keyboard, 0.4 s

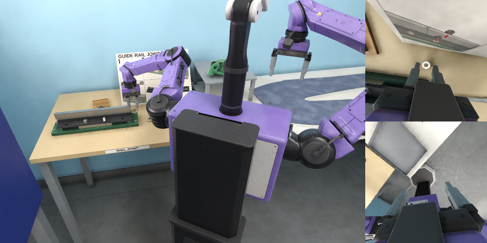R 372 359 833, 0 100 0, 91 0 -42, 94. L -283 696 1192, 0 100 0, 98 0 18, 33. Base. Camera 1527, -1 56 83, 100 1 0

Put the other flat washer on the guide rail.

L> d1 f16
